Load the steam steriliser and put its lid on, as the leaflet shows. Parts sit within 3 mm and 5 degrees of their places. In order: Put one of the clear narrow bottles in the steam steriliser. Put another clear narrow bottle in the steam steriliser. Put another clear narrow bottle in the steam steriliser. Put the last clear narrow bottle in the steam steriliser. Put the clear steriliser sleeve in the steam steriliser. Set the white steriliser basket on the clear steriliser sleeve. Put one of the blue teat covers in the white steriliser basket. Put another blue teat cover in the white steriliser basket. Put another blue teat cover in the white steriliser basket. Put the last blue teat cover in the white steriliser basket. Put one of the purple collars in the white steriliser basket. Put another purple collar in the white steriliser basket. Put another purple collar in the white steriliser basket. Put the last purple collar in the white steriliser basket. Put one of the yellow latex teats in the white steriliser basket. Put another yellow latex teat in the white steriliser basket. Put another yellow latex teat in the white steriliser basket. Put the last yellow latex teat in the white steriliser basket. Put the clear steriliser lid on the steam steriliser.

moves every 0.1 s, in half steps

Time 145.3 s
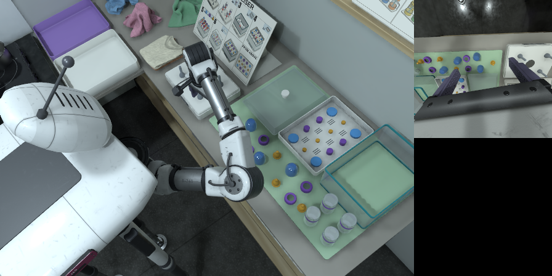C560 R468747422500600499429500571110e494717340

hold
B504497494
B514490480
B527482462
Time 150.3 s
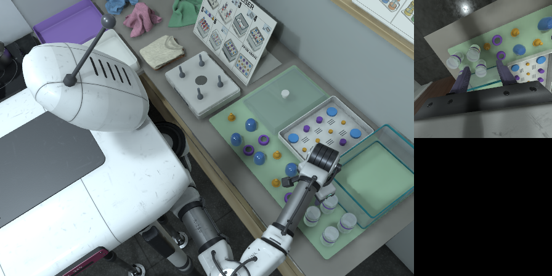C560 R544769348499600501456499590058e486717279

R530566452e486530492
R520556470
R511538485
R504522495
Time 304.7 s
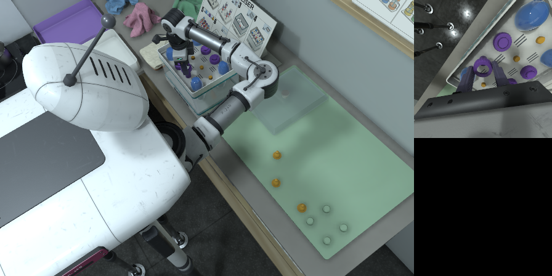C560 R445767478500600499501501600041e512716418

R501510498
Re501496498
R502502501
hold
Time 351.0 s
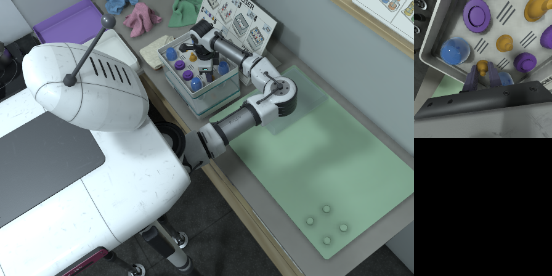C560 R467776473500600500509500600023e524715402

hold
hold
hold
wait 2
R500478500
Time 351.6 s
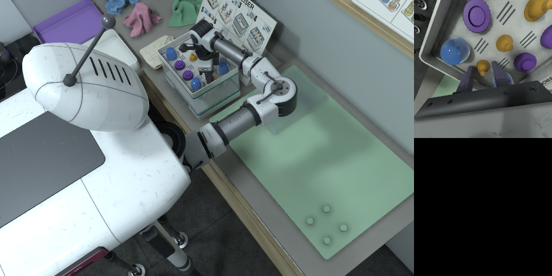C560 R467776473500600500509500600040e524715402

R504452500500500500505
R529436498500504500500e507466479
R560436494498508499500e514466465
R589458492500512500500e521480448
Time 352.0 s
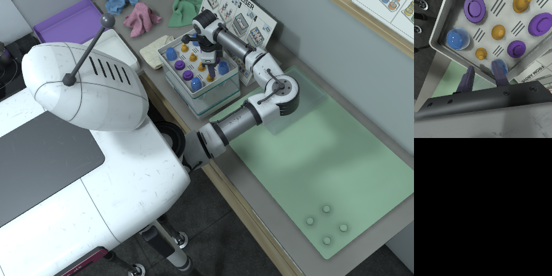C560 R473764472500600500512500599041e525709398

R605488491500516500504e524496443
R612512489500516500497e523510445
R612522489500516500500e520516452
R611532489500516500500e517516453
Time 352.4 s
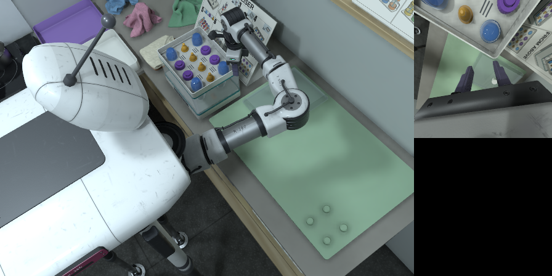C560 R496764470499600500523500597042e530710386

R608540490500516500500
R603546490499516497500
R601550491499516497500
R596558491500516500500
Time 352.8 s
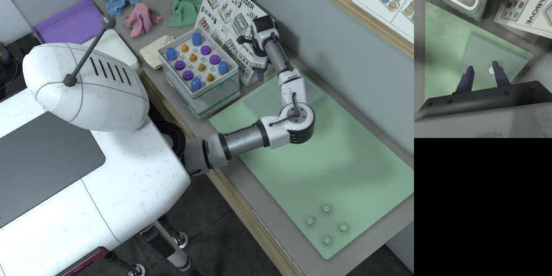C560 R518774468500600499535501594042e532716379

R592564491500516500500e505530478
R576566493501512498500e503526488
R557564495501506498500
R532554497
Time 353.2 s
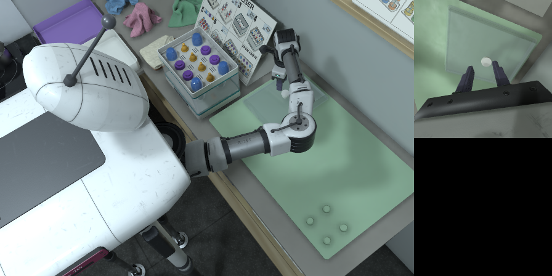C560 R535788466499600500542501591042e533723377

R513540499
R504524500
hold
hold
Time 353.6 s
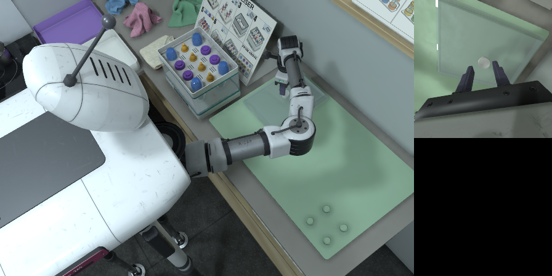C560 R537794466500600500542500591042e533726377

hold
R504522500500496500500
R508544501500490500500
R506552501e498522505
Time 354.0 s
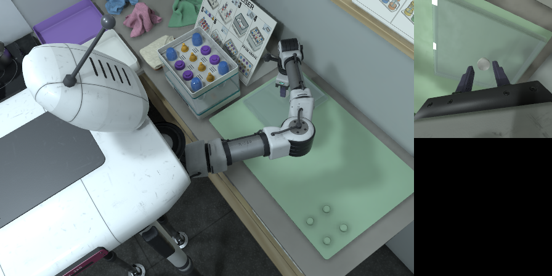C560 R538798466500600500539500592042e533729377

R503546499500496500500e498518505
R500532500e498512504
R500518500e499508502
hold
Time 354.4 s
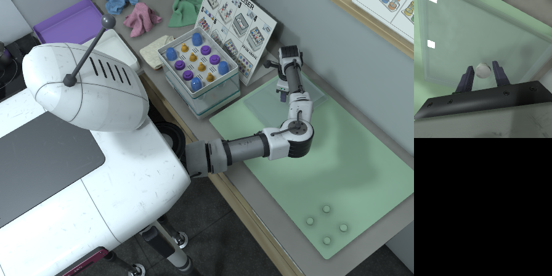C560 R538805466500600500538501593042e532732378

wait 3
R500500500500500500460
R500500500500500500460
R500500500500500500460
hold
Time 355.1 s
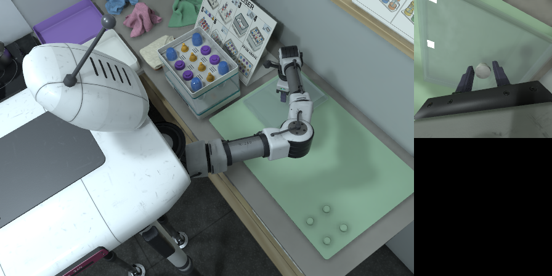C560 R538805466500600500538500593039e532732378

R500500500500500500461
hold
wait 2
R500486500
R498468499
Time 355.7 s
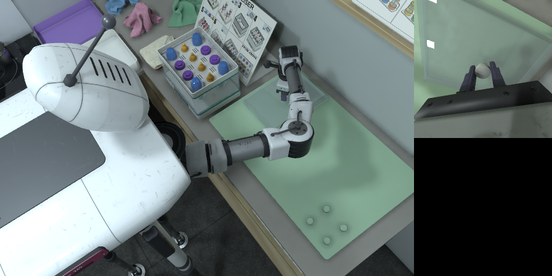C560 R538805466500600500538501593031e532731377

R495440498
R490418493e505456485
R480402486e507446479
R469396477e504446476
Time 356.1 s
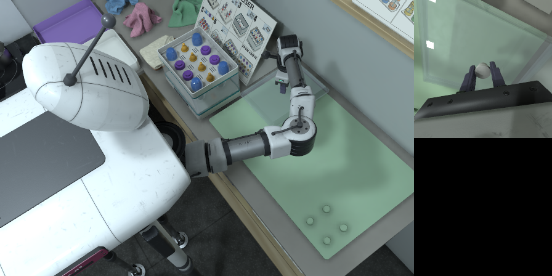C560 R536789465500600500538500593031e533723375

R454400470e503448469
R443408466e501450468
R435418464500490500500e500458471
R431426464499480502500e499464473
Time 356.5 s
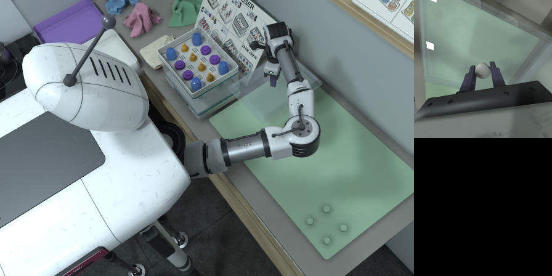C560 R524769458500600500535500594031e534713368

R433440468499470502500e497470481
R437450474499464502500
R436458477498460499500
R434460481498460499500
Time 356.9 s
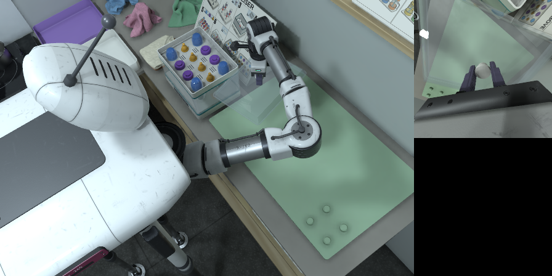C560 R511757452500600500511500599031e533707365

R430462486499460502500
R429464492499462502500e495484520
R428468498500462500500e494482528
R427472506500460500500e492482536
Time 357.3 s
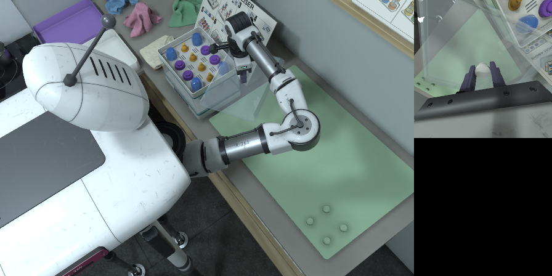C560 R496750450500600500482500598031e532704369

R425476515499460502500
R426480523499462502500
R431482532500462500500
R434486540500462500500
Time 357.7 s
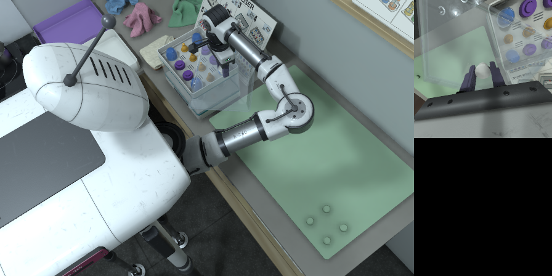C560 R480745454500600500454500589031e530702381

R438492549500462500500
R443496553500462500500
R448500558500460500500e469500574
R452502562500460500500e466498570
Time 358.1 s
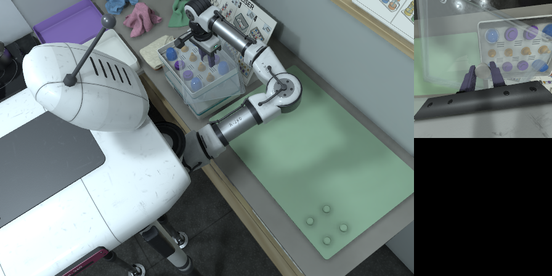C560 R468744466500600499430501572031e524702398

R457504566502462501500e462502569
R460508570502462501500
R463514573502462501500
R465520577501466498500
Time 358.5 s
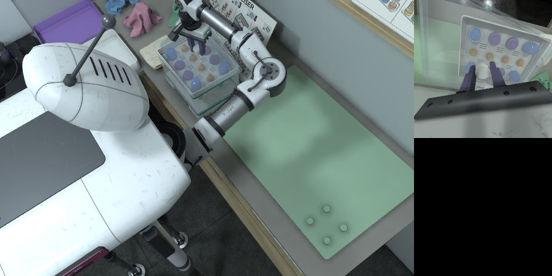C560 R459746480500600499413500549031e515704412

R470530572501478498500
R477536560502488501500e465516543
R489538534502496501500e484516521
R497532512e497514507
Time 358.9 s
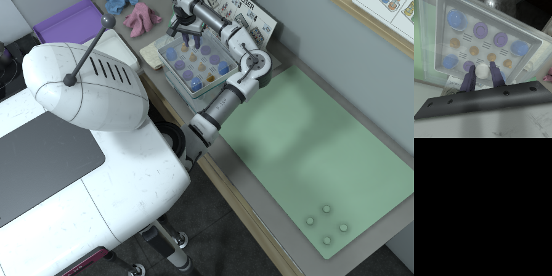C560 R454754493500600499408501538031e508708422

R499522502e502510501
R500512500
R501506498
R503504499
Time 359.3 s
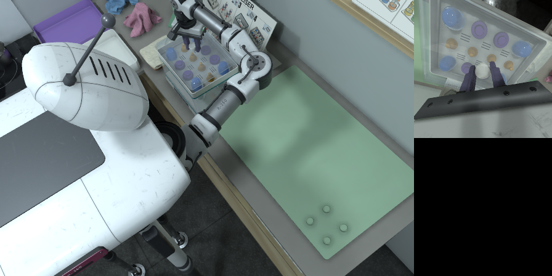C560 R454757493500600500408500538031e508709422

hold
R500500500
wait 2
R500506500501502503500
R502512501501504503500
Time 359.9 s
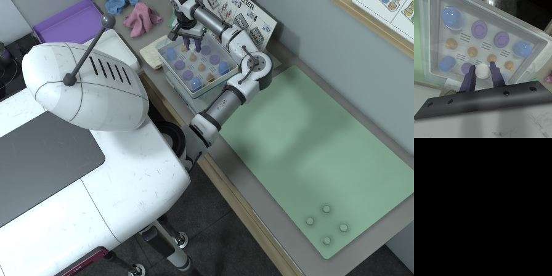C560 R454758493500600500408500539031e509710422

R502516501
R502516501
R500514500
R500510500
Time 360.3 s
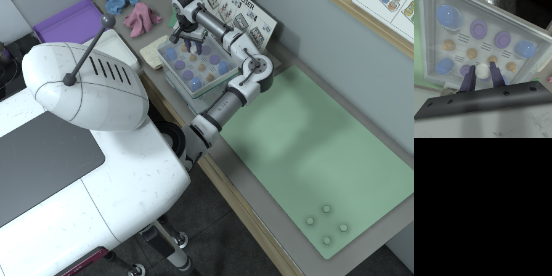C560 R454762493499600500408499540031e509712422

R498506495
R497502492
R499498493
R498498495499502502500
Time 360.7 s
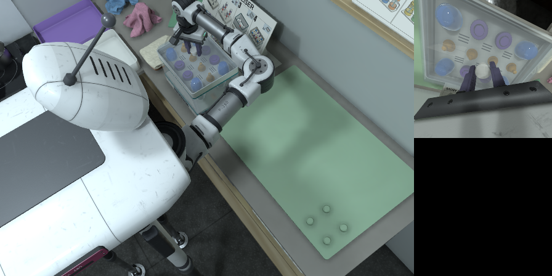C560 R454762493499600500408499539031e509712421

hold
hold
R499500502
R500500509
R500502509
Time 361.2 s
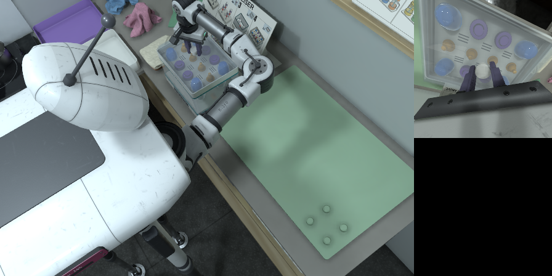C560 R454762493499600500408499540031e509713422

R500504504
hold
hold
R500504500501500503514
R500504500501500503511
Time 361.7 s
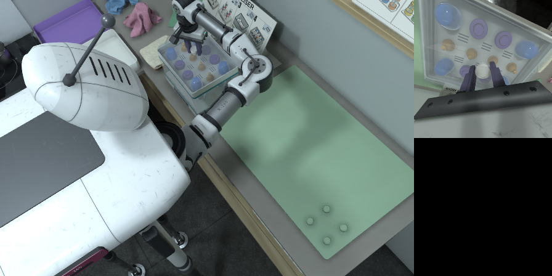C560 R454763494500600500408500540031e509713422

hold
hold
R502502501
hold
hold
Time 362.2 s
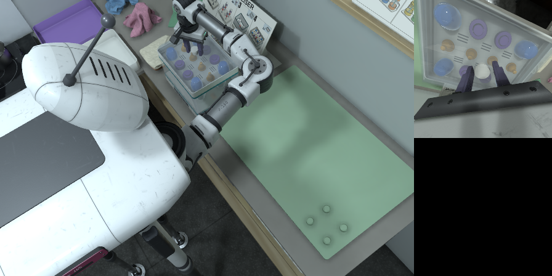C560 R454763494499600500408499540042e509713422

hold
hold
R500482500e498484499
R500456500
R499428488
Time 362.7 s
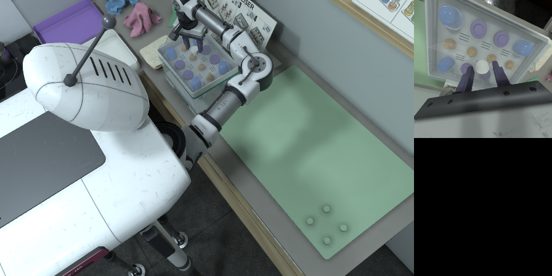C560 R454757494498600500408499540042e509710422

R496412474
R497414453e511452476
R496426432
R494446425
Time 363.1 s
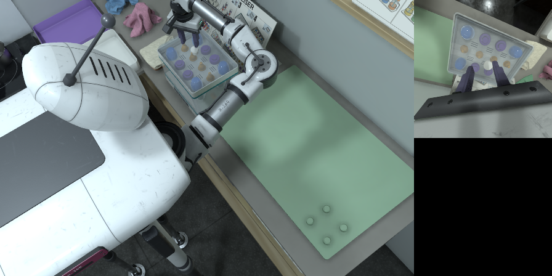C560 R453739482499600501408498540042e511701417

R494466431
R495482447
R498490462
R498496479
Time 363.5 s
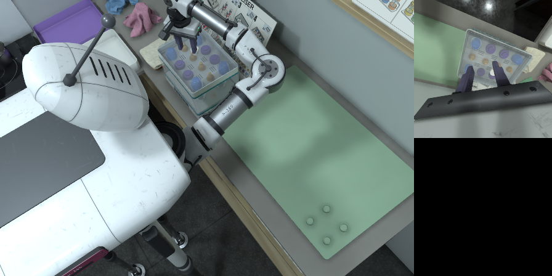C560 R453735472499600501408498540042e515699411

R500500491
hold
R500500500
hold
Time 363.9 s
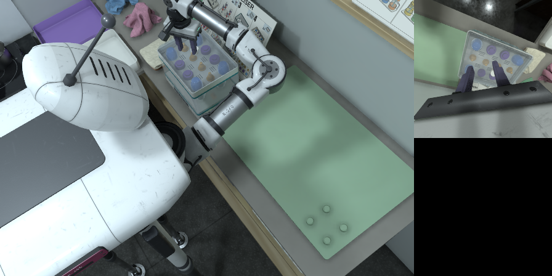C560 R453736471498600500408499540042e516699410

hold
hold
hold
hold
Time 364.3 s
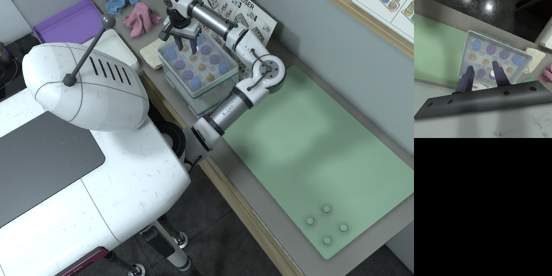C560 R452736471498600500408499540042e516699410

done
